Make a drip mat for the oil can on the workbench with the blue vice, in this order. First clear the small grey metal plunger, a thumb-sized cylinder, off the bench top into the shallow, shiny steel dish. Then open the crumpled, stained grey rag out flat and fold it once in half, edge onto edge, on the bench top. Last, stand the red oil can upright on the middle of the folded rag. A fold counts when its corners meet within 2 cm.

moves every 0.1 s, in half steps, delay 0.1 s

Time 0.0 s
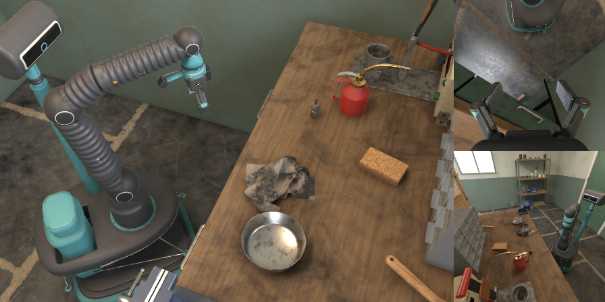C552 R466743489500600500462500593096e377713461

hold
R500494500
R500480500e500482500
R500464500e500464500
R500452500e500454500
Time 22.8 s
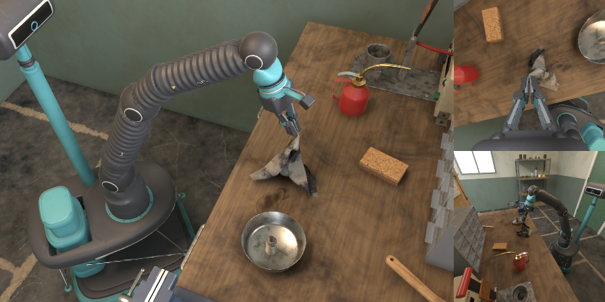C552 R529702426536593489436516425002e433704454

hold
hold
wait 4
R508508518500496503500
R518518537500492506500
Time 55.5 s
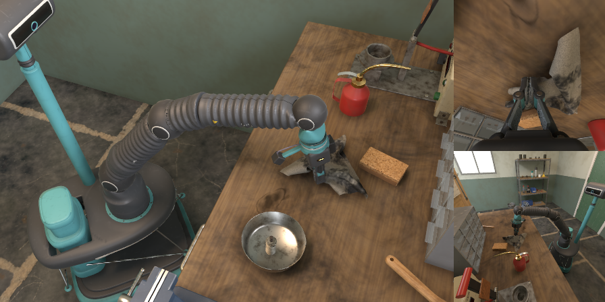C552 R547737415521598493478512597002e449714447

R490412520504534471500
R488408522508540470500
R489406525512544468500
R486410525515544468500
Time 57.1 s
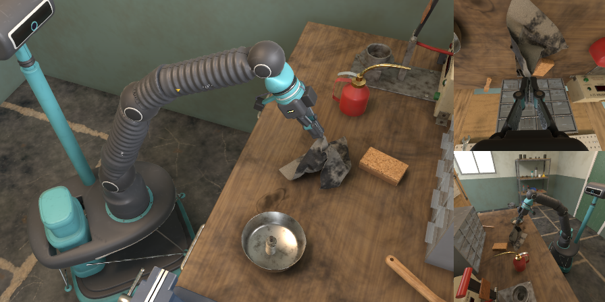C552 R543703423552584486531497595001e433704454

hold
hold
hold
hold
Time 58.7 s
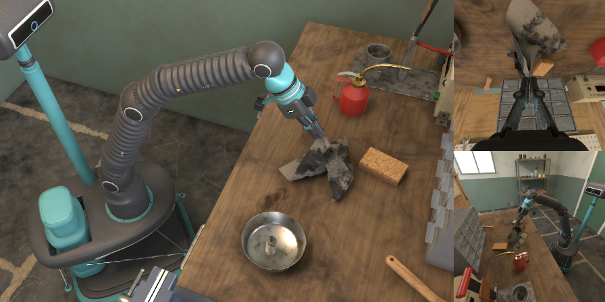C552 R543703424552584486531497595002e433704454

hold
hold
hold
hold
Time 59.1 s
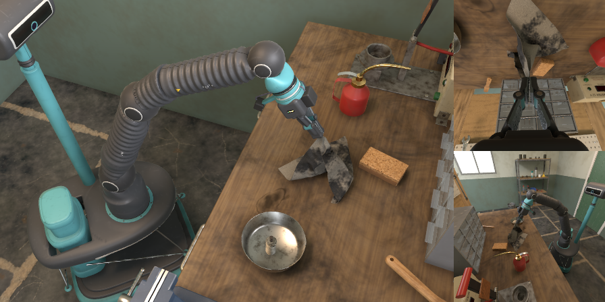C552 R543703424552584486531497595002e433704454

hold
hold
hold
hold
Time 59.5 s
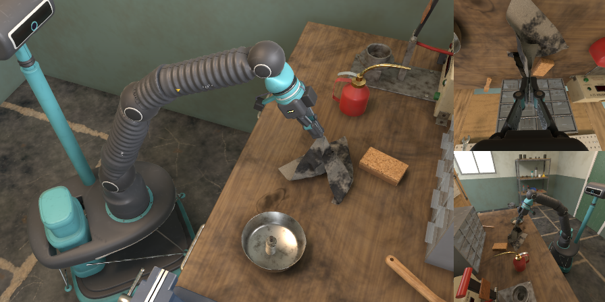C552 R543703423552584486531497595002e433704454

hold
hold
hold
hold
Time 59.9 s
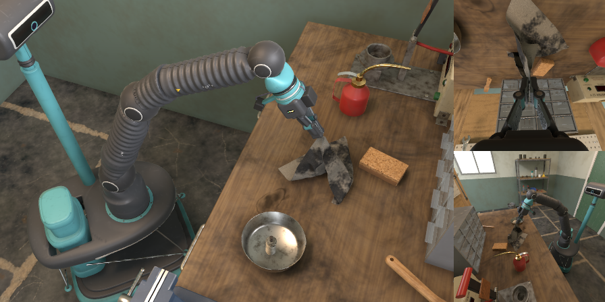C552 R543703424552584486531497595002e433704454

hold
hold
hold
hold
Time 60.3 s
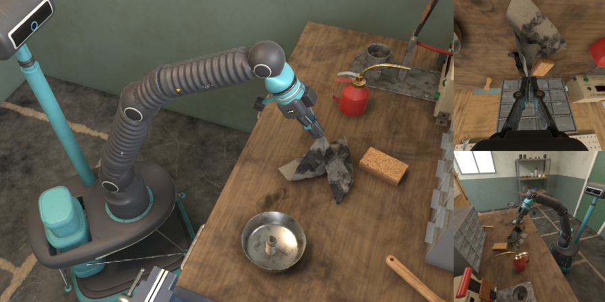C552 R543703424552584486531497595002e433704454

hold
hold
hold
hold
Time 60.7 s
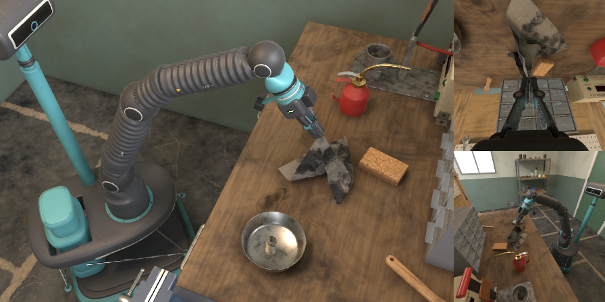C552 R543703423552584486531497595002e433704454

hold
hold
hold
hold
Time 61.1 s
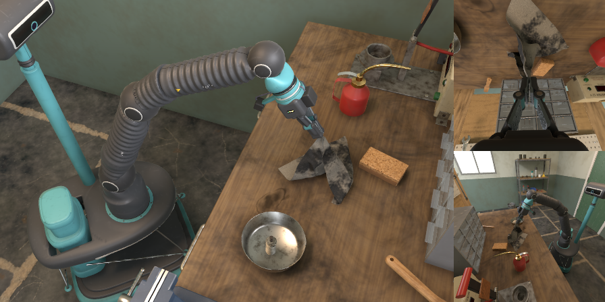C552 R543703423552584486531497595002e433704454

hold
hold
hold
hold
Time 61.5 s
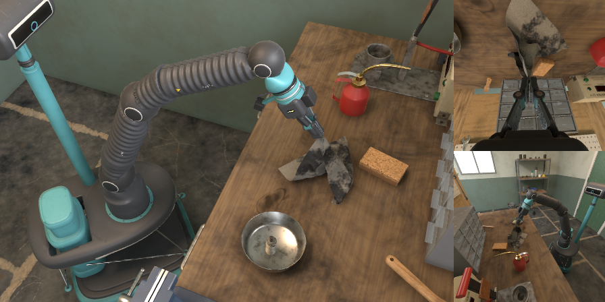C552 R543703424552584486531497595002e433704454

hold
hold
hold
hold
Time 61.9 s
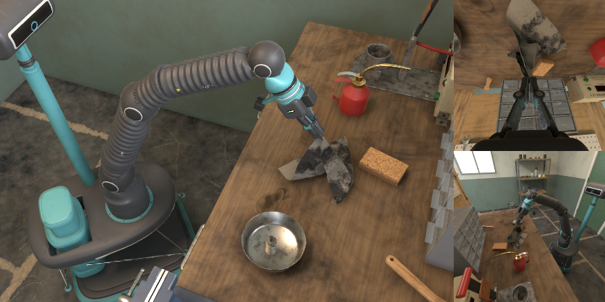C552 R543703423552584486531497595001e433704454

hold
hold
hold
hold
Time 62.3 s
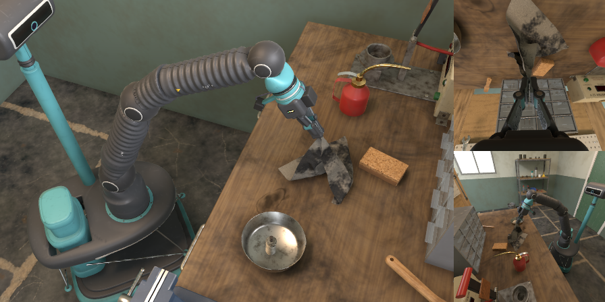C552 R543703424552584486531497595002e433704454

hold
hold
hold
hold
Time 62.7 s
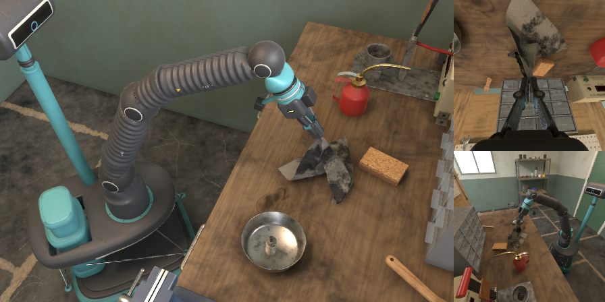C552 R543703424552584486531497595002e433704454

hold
hold
hold
hold
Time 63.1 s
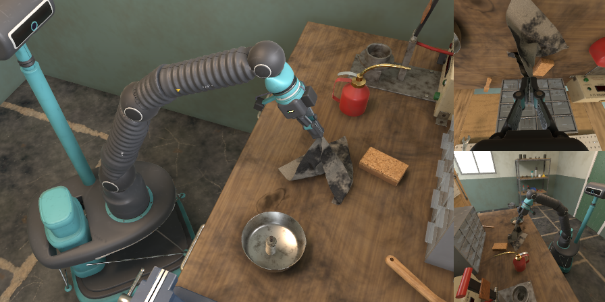C552 R543703423552584486531497595002e433704454

hold
hold
hold
hold
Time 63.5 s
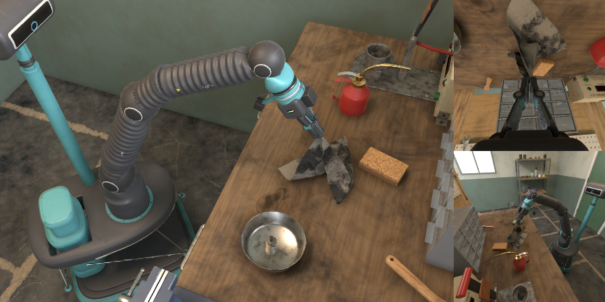C552 R543703424552584486531497595001e433704454

hold
hold
R486508485502504507500
R471520469506510514500
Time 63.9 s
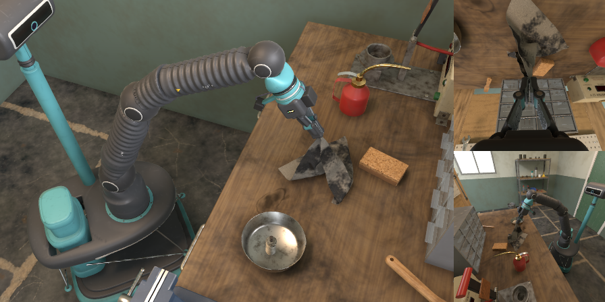C552 R543703423552584486531497595002e433704454

R458532448511516521500
R447542439511522526500
R446552438512526535500
R446558443512530540500
